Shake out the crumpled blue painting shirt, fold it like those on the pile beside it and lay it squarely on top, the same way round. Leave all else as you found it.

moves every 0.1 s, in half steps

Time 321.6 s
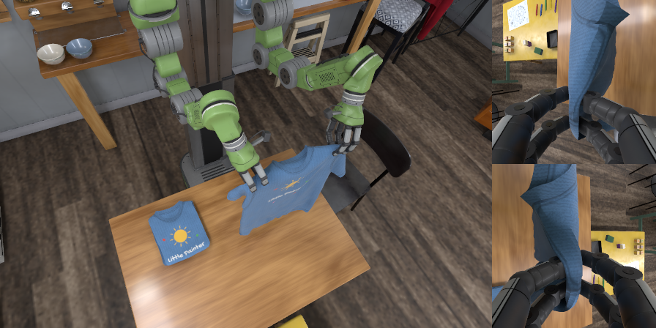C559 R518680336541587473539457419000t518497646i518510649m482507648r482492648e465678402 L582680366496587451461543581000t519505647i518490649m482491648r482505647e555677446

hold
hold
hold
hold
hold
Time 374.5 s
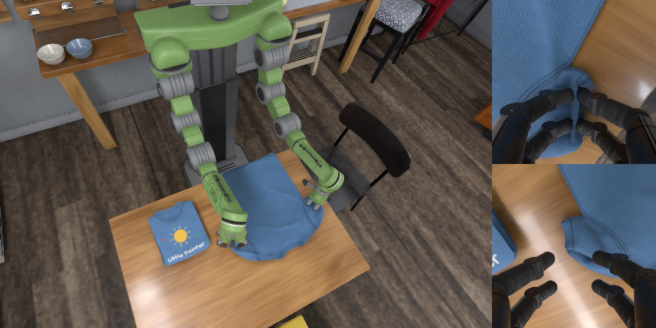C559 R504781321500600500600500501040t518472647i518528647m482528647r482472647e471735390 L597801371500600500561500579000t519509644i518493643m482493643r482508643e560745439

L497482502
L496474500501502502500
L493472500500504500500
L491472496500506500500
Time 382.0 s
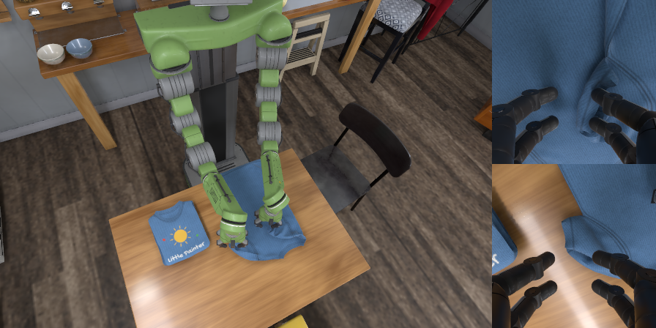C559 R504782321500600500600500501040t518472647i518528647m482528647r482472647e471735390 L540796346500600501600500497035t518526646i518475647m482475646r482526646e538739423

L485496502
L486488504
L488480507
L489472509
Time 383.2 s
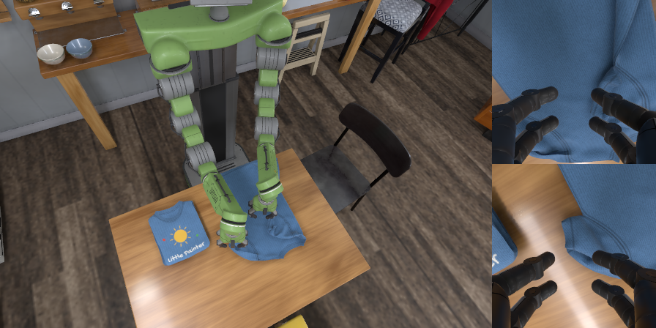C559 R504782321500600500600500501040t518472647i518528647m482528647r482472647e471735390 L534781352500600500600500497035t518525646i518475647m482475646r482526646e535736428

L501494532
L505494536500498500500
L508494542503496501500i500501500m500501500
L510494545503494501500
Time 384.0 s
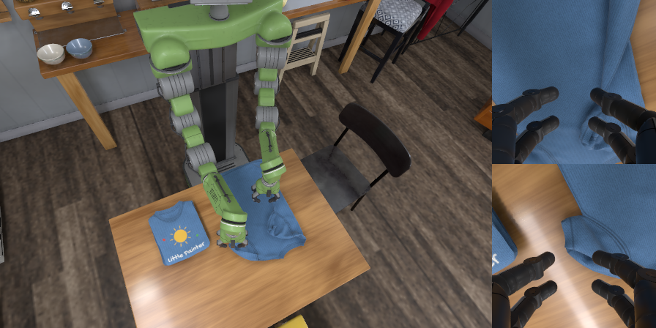C559 R504781321500600500600500501040t518472647i518528647m482528647r482472647e471735390 L537779370500600500600500504033t518524646i518476646m482476646r482525646e537738445

L521498559502494499500t500499500i500501500m500501500r500499500
L522498561502492499500
L524496560500492500500
L525496562501492502500
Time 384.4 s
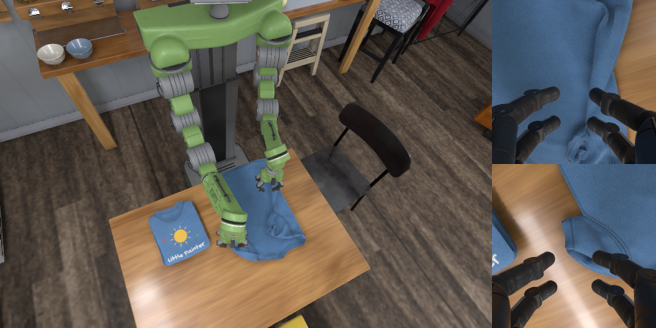C559 R504782321500600500600500501040t518472647i518528647m482528647r482472647e471735390 L542778383500600499600500509030t518523646i518477646m482477646r482523646e538739457

L526498564503492501500
L526498564502492499500
L523498563502492499500
L525498562502492499500
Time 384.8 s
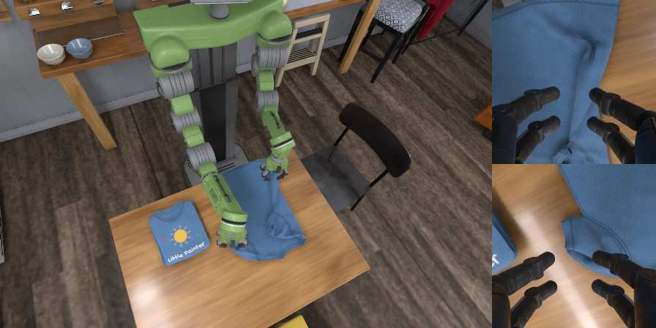C559 R504781321500600500600500501040t518472647i518528647m482528647r482472647e471735390 L547778396500600499599501515030t518523646i518477646m482477646r482523646e538739469

L527500561503492501500t500499500i500501500m500501500r500499500
L526500559503492501500t500497499i500504499m500504499r500496499
L526500559502492499500t500499500i500501500m500501500r500500501
L524500556502492499500e493508539
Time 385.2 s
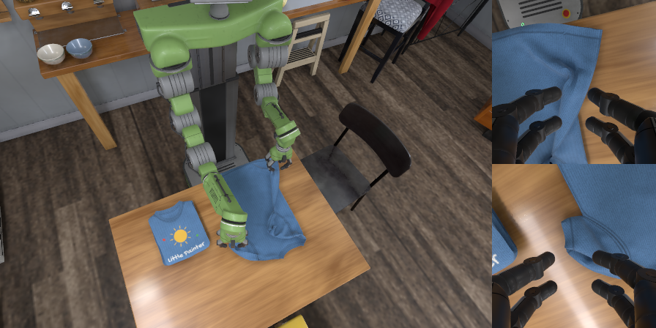C559 R504781321500600500600500501040t518472647i518528647m482528647r482472647e471735390 L553777408499600499598501521026t518522646i518479646m482479646r482521646e537739480

L523500554502494499500r500501501e492512533
Re501502497 L522500549502494499500e491510531
L520498546502494499500
R499498503 L514500531
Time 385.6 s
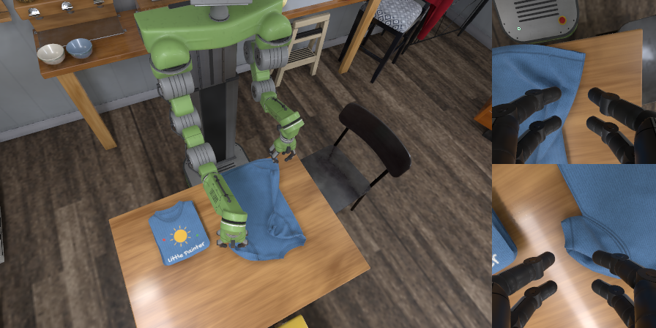C559 R504781321500600500600500501040t518472647i518528647m482528647r482472647e472736389 L557777418500600499597500525028t518522646i518478646m482478646r482523647e535741488

L505500513
hold
hold
hold
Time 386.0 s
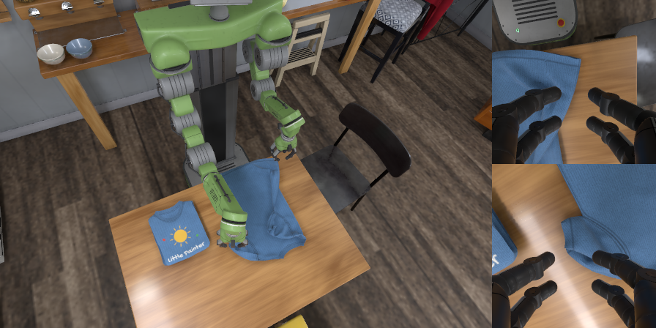C559 R504781321500600500600500501040t518472647i518528647m482528647r482472647e472736389 L559777420500600500597500526028t518522646i518478646m482478646r482523647e534741489

hold
L499510503t500499500i500501500m500501500r500497499
L499520505498504501500t500496499i500507498m500507498r500492497
L500528507498506501500t500499500i500501500m500501500r500497499
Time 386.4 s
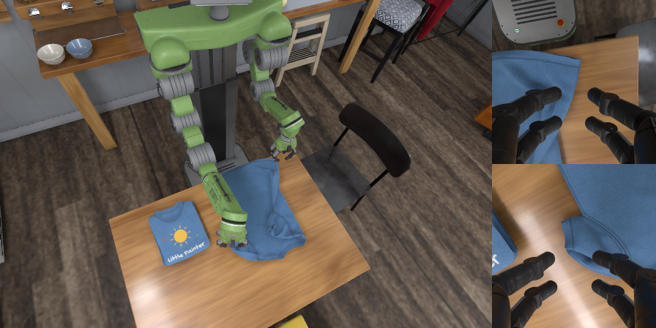C559 R504781321500600500600500501040t518472647i518528647m482528647r482472647e471736390 L559779421500600500597500526027t518522646i518479646m482479646r482521647e534743489

L501534509500508500500t500496499i500506499m500506499r500494499
L501536509500508500500t500501500i500498501m500498501r500503501
L501538509500508500500t500501501r500502501
L501540509500508500500t500501501
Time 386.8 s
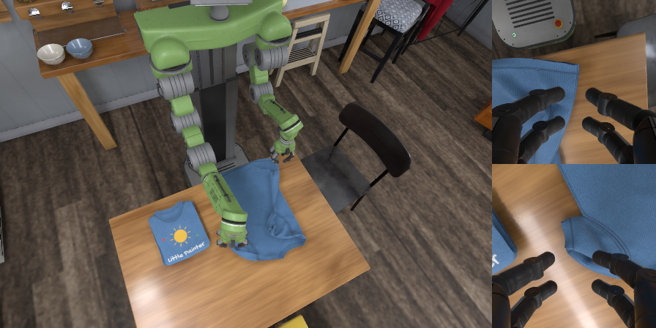C559 R504781321500600500600500501040t518472647i518528647m482528647r482472647e471736390 L559788422500600500598500519022t518520646i518482646m482482646r482518646e534749491

L501540509500508500500i500499501
L501536509500508500500t500497499i500505499m500505499r500495499
L501534509500508500500t500499500i500501500m500499500r500501500
L500530507499506498500m500500501r500501500
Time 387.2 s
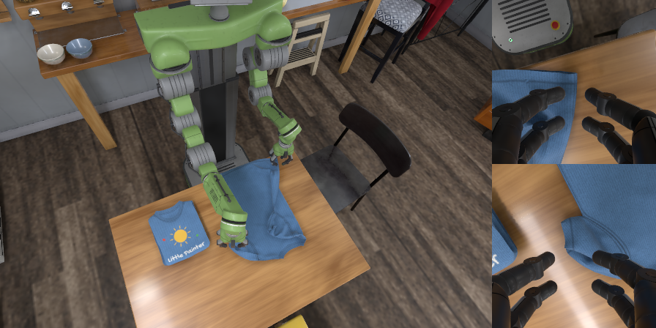C559 R504781321500600500600500501040t518472647i518528647m482528647r482472647e471736390 L559796424499600500599501513020t518519646i518483646m482483646r482517646e533754493

L499522505499504498500r500502501
L500512504
L499504503500502500500
hold
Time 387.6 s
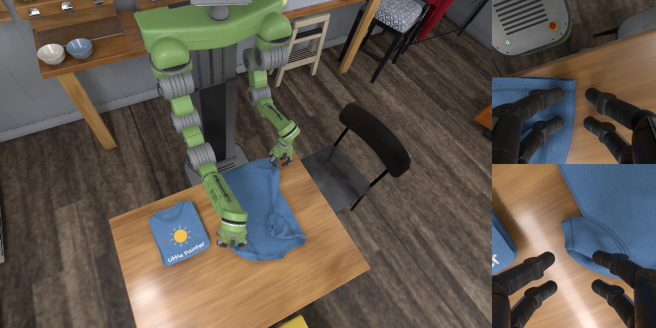C559 R504781321500600500600500501040t518472647i518528647m482528647r482472647e471736390 L559799424500600500599500511021t518519647i518482646m482481647r482519647e532756494

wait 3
L501500502
L499502503
L498504501
hold
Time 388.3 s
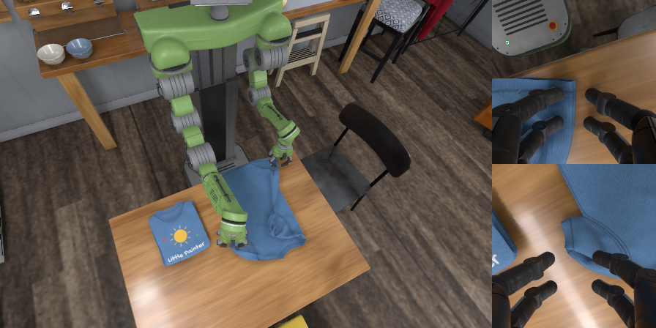C559 R504781321500600500600500501040t518472647i518528647m482528647r482472647e472736389 L559800424500600500599500511021t518519647i518482646m482481647r482519647e532757494

hold
L499500503
L499502503
L498504501t500498500i500501500m500502499r500498500
Lt500497499i500505499m500506498r500494498
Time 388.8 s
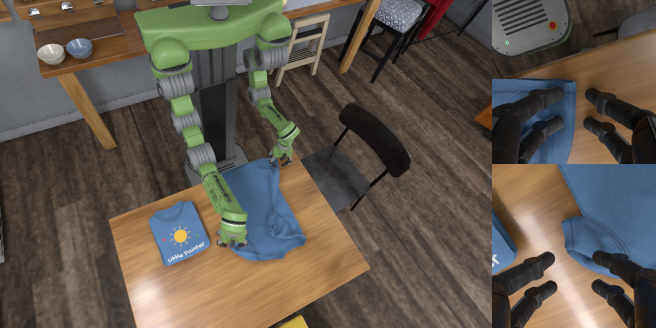C559 R504781321500600500600500501040t518472647i518528647m482528647r482472647e472736389 L559800424500600500599500511021t518519647i518482646m482481647r482519647e532757494

L498502501t500498500i500501500m500503500r500497500
L497502502t500497499i500503499m500504499r500496499
L497500502t500492497i500510496m500510496r500489496
L496500500t500497501i500502501m500501501r500498501
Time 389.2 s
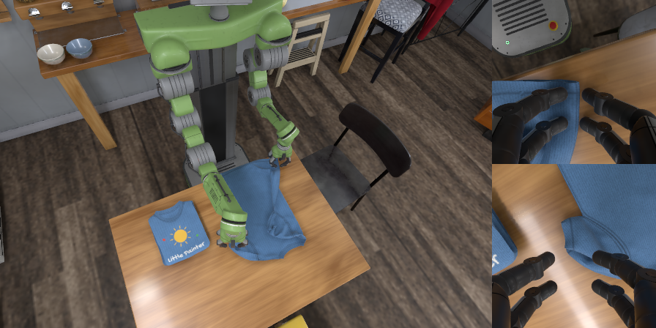C559 R504781321500600500600500501040t518472647i518528647m482528647r482472647e472736389 L559801424500600500599500511011t518514645i518487645m482487645r482513645e532757494

L496500500t500496499i500506498m500506498r500493498
L496500500t500503502i500496502m500496502r500503502
L497500502t500499500i500499501m500499501r500501500
L497502502t500492498i500510497m500510497r500490496
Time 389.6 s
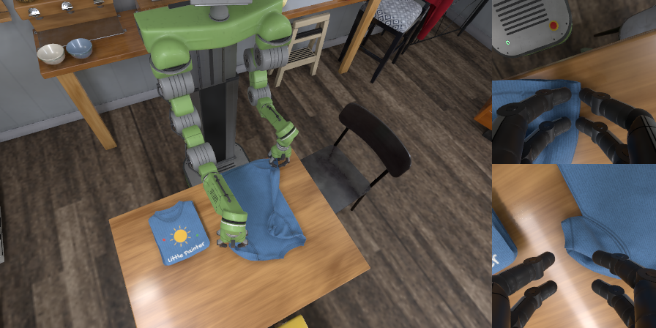C559 R504781321500600500600500501040t518472647i518528647m482528647r482472647e472736389 L558801424500600500599500511008t518513646i518489645m482489645r482510645e532757494

L496502500t500482491i500523488m500523488r500476487
L496502500t500477487i500532480m500532480r500467479
L497502502t500480488i500528482m500529481r500471481
L497502502
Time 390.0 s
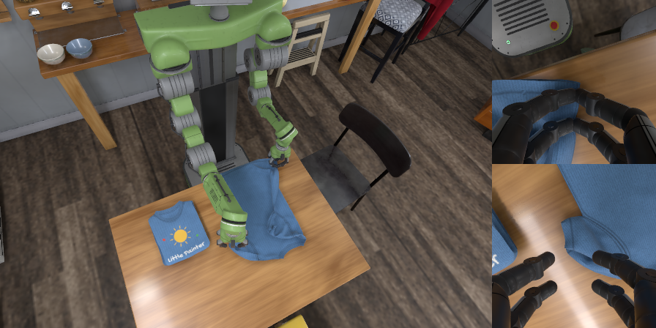C559 R504781321500600500600500501040t518472647i518528647m482528647r482472647e472736389 L557801424500600500599500511000t518506644i518496642m482495643r482504643e532757495

L498502501
hold
L499502503
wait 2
L499494503t500484491i500521487m500524486r500476486
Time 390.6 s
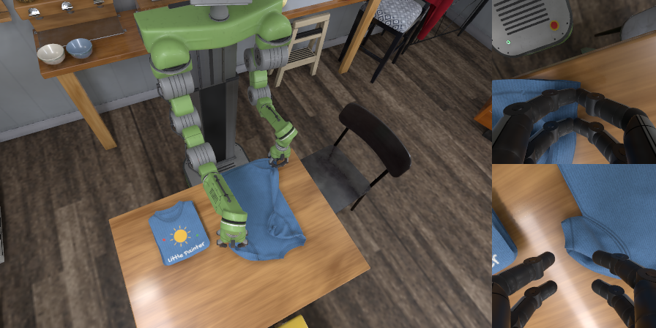C559 R504781321500600500600500501040t518472647i518528647m482528647r482472647e472736389 L557801424500600500599500511000t518506644i518496642m482495643r482505643e532757495

L499488503t500486493i500519490m500521489r500478489
L500484500500498500500t500490496i500513494m500515493r500485493
L500484500t500501500i500500501m500502499r500499499
L498490501t500507502i500491503m500493502r500509502
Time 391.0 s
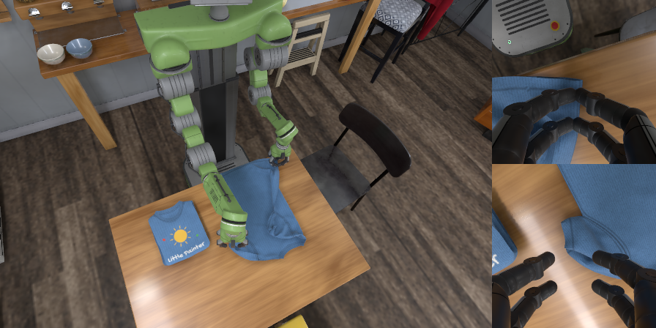C559 R504781321500600500600500501040t518472647i518528647m482528647r482472647e472736389 L557798424500600500599500512000t518508645i518495644m482493644r482506644e532756494

L496496500i500491503m500493502r500509502
L494498501t500508501i500489502m500490502r500510502
L491498501t500504501i500494501m500495501r500505501
L491498501t500506501i500493501m500493501r500506501
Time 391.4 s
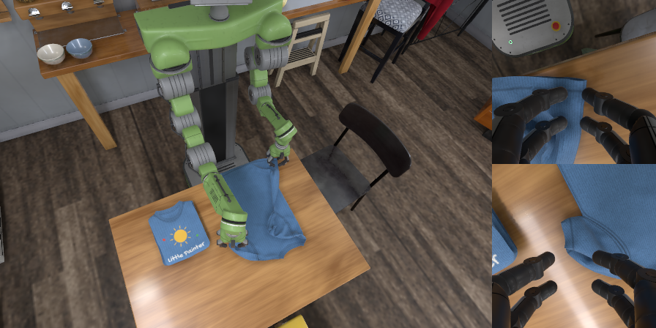C559 R504781321500600500600500501040t518472647i518528647m482528647r482472647e472736389 L556798424500600500599500512015t518516646i518485646m482485646r482515646e533755495

L491498501t500503500i500496500m500496500
L493498500t500506500i500494500m500494500r500506500
L494500501t500504500
L497502502r500503500
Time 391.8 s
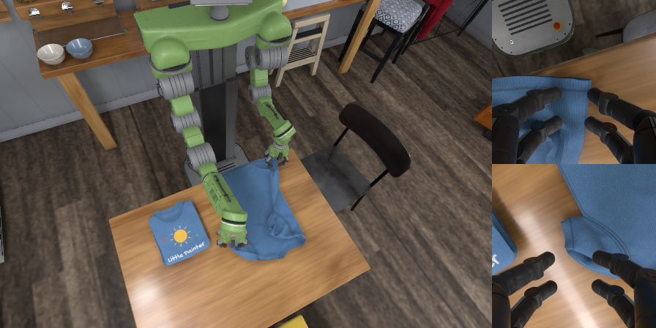C559 R504781321500600500600500501040t518472647i518528647m482528647r482472647e472736389 L554798424500600500599500512027t518522647i518479646m482479646r482521646e533755495

L498504501
L500506500
L499506503
hold
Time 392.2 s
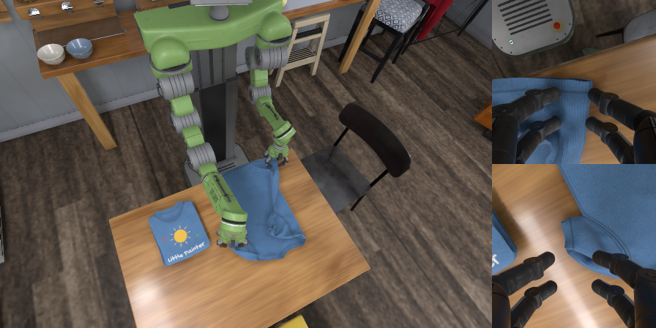C559 R504781321500600500600500501040t518472647i518528647m482528647r482472647e472736389 L554799424500600500599500512028t518522647i518478646m482478647r482522647e533756495

hold
hold
L500502500
L500504500
L498504501
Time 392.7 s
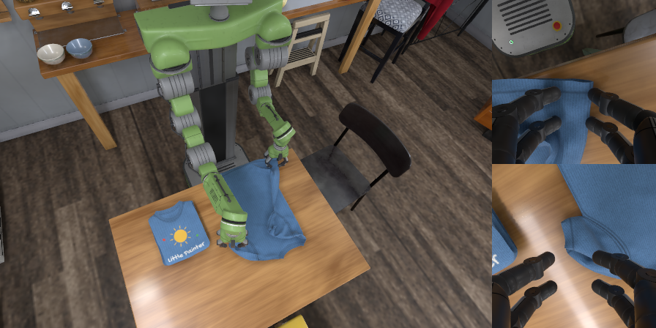C559 R504781321500600500600500501040t518472647i518528647m482528647r482472647e472736389 L554800424500600500599500512028t518522647i518478646m482478647r482522647e533756495

L499504503
L499504503
L501506502
hold
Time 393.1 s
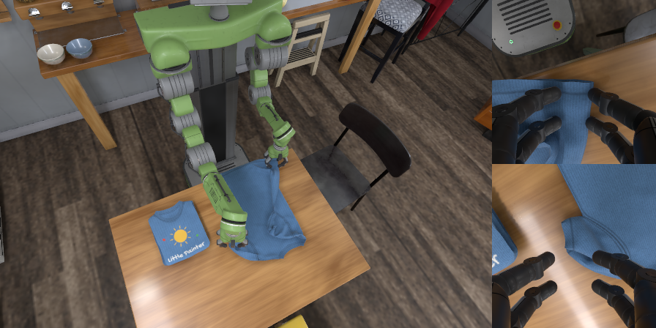C559 R504781322500600500600500501040t518472647i518528647m482528647r482472647e472736389 L554801424500600500599500512028t518522647i518478646m482479646r482522647e533756495

L499506503
Lm500499501
Li500499501
L499508503
Lm500498501
Lt500498499i500501500m500501500r500498499
Lt500494499i500506499m500507499r500492498
L501506502t500491497i500510497m500511497r500488496
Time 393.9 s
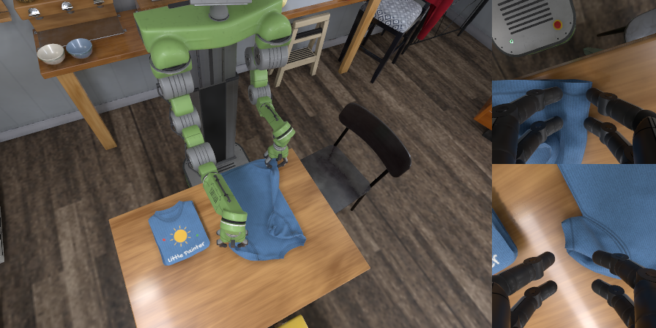C559 R504781321500600500600500501040t518472647i518528647m482528647r482472647e472736389 L554801424499600500599501512021t518518646i518481645m482482645r482518645e533756495

Li500510497
L500506504t500493498i500510497m500509497r500491497
L500504504t500498500i500503500m500503500r500497500
L500504504t500500501i500499501m500499501r500500501
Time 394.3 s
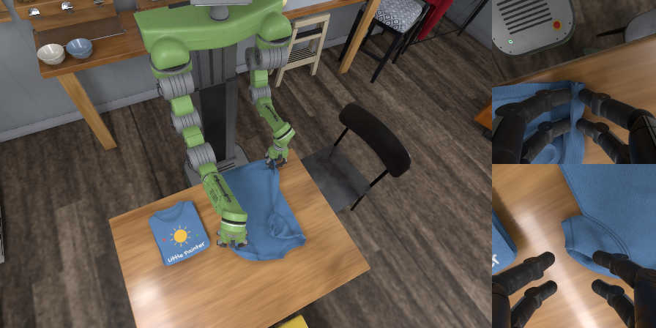C559 R504781321500600500600500501040t518472647i518528647m482528647r482472647e472736389 L554801424500600500599500512006t518512644i518490643m482490643r482510643e533757495

L499506503t500502501i500497502m500498502r500502502
L499508503t500502501i500496502m500497502
Lt500503502i500496503r500503502
Li500495503m500496503
L499510503
Lm500496502r500503501
L499510503t500504501i500494502m500494502r500504501
L499508503t500504502i500494503
Lm500494503
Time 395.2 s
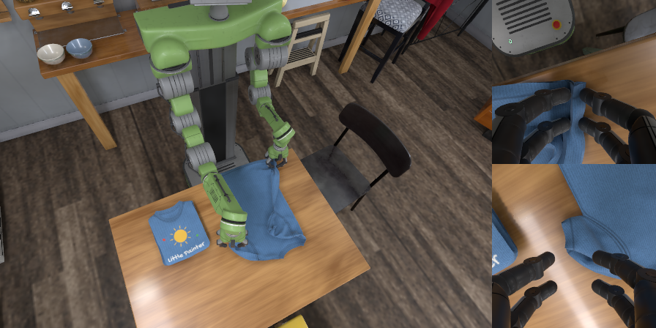C559 R504781321500600500600500501040t518472647i518528647m482528647r482472647e472736389 L554801423500600500599500512009t518513645i518488644m482488644r482514645e533757495

Lt500501501i500497502m500498502r500500501
Lt500497500i500503500m500503500r500494499
L498508504t500494498i500508498m500508498r500489497
Li500506498m500507498
Lt500494498i500507498m500508498r500491497
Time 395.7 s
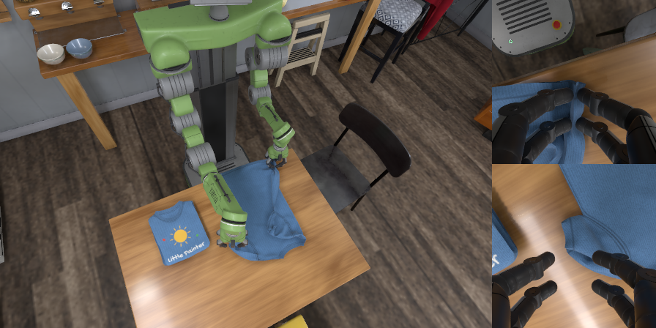C559 R504781321500600500600500501040t518472647i518528647m482528647r482472647e472736389 L554801423500600500599500512002t518510645i518492643m482491644r482510645e533757495

Lt500497499i500504499m500505499r500494498
L500508504t500494498i500508498m500509497r500489496
hold
Lt500489495i500514494m500515493r500483492
L500510504t500488495i500515493m500516493r500482491
Lt500484492i500521489m500522489r500476487
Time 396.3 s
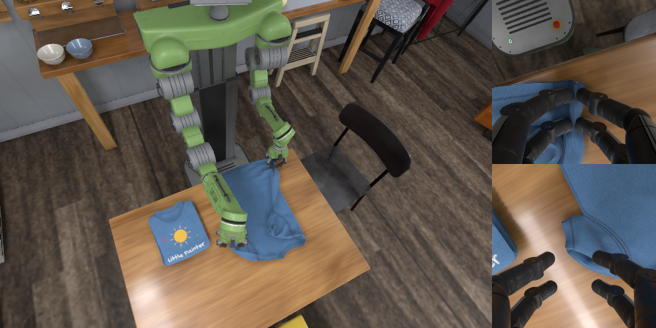C559 R504781321500600500600500501040t518472647i518528647m482528647r482472647e472736389 L554801423500600500599500512000t518509645i518493644m482492644r482508645e533757495

Lt500483492i500522488m500524488r500475486
Lt500479488i500528483m500529483r500470481
L498508504t500478487i500529481m500530481r500468479
Li500530481
Lt500477487m500530481
L499510505
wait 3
L499504505
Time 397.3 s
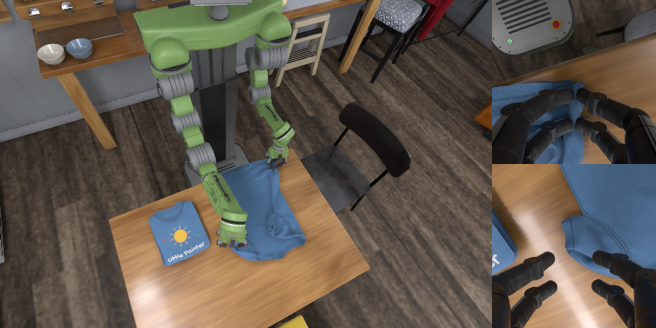C559 R504781321500600500600500501040t518472647i518528647m482528647r482472647e472736389 L554801424500600500599500512000t518509645i518493643m482493644r482508645e533757495

L497498507
L494492506502500499500
L492486507
L491482505502498496500
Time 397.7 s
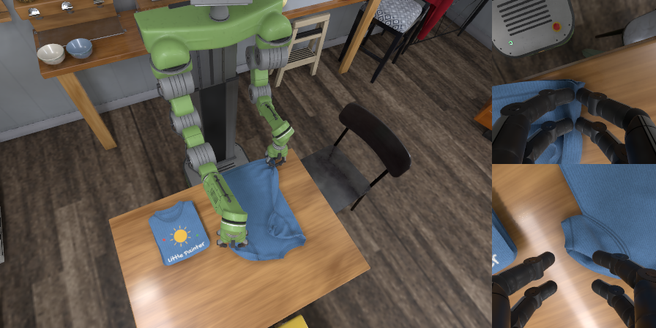C559 R504781321500600500600500501040t518472647i518528647m482528647r482472647e472736389 L553799424501600501599499512000t518509645i518493644m482493644r482508645e533755496

L489482504503496493500
L486482504503496493500
L483482503503494493500
L481484504504494491500
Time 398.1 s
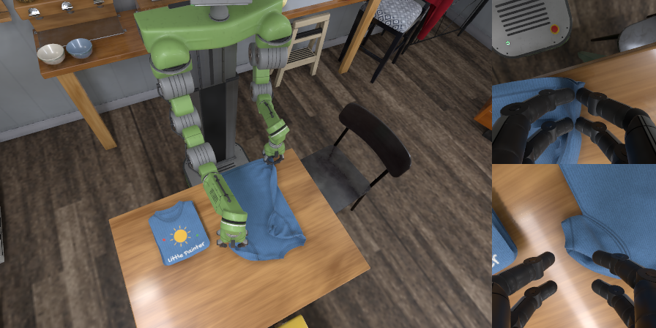C559 R504781321500600500600500501040t518472647i518528647m482528647r482472647e472736389 L550795425506600503599493516000t518509645i518493643m482493644r482508645e534753496

L479484503506492490500
L473486502505492488500
L472488500506492487500
L472488500505490485500
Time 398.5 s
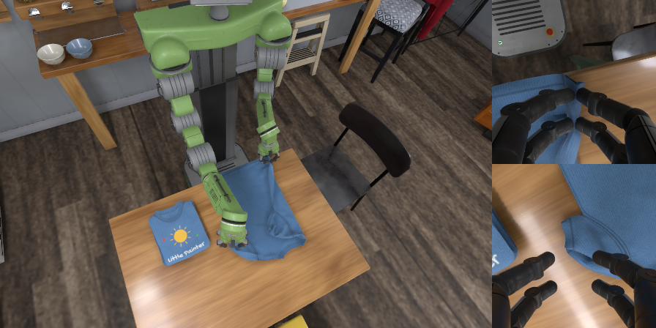C559 R504781321500600500600500501040t518472647i518528647m482528647r482472647e472736389 L545792425516598508596483521000t518509645i518493643m482493644r482508645e536749495

L470490501504490484500
L469494500504490484500
L471496499506490483500
L471498499504490484500
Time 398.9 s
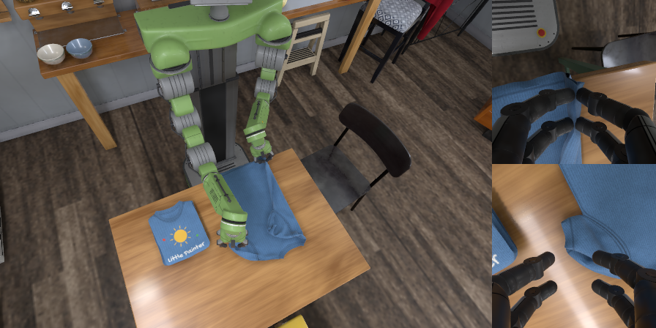C559 R504781321500600500600500501040t518472647i518528647m482528647r482472647e472736390 L539791425528595514591469527000t518509645i518493643m482493644r482509645e538744491

L469502500504490484500
L471504499505490485500
L475506496503492486500
L477508497502492487500e491494473
